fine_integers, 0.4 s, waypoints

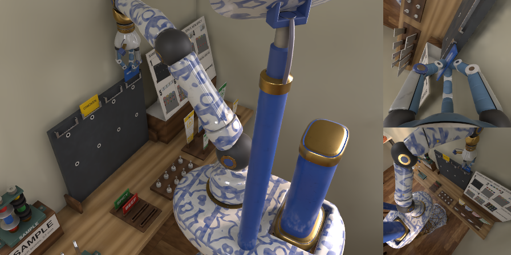R 560 -163 409, 3 -1 -100, 100 -6 3, 0, tips 0 -9 147, 6 5 145, -5 5 146. Base. Camera -204 691 1088, 39 -65 -65, -86 -51 0
55952,-16277,40950,22620,21387,166,0,0,-933,14668,564,485,14549,-493,492,14566,0,0,0

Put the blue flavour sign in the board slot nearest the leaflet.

55973,-16266,40144,22608,21393,180,822,0,829,13719,-1207,-696,13262,1271,-706,13191,-2,2,0
